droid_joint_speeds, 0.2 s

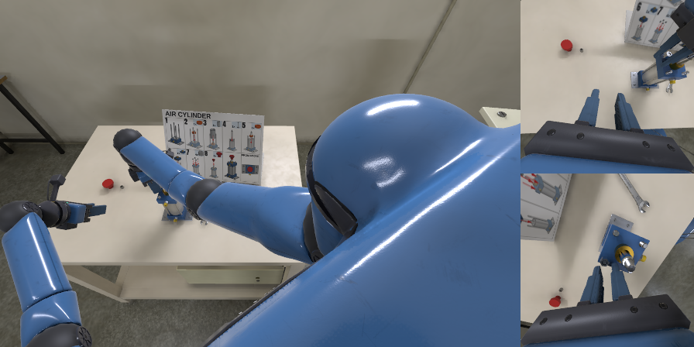R joints -4 47 49 0 -96 -70, 687 -170 170, 0 0 -100, -96 28 1, 18. L joints -10 40 60 26 -77 132, 723 10 207, 31 -48 -82, -84 -54 0, 30. Torso joints 843. Base. Head -48 52. Camera 81 -55 877, 41 -46 -79, -74 -67 0

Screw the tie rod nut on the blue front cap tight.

[0.07, -0.11, 0.21, -0.01, -0.09, -0.95, 0.81, 0.00, 0.01, -0.01, 0.00, 0.01, 0.00, 0.68, 0.000, 0.000, 0.000, 0.00, 0.00, 0.00]
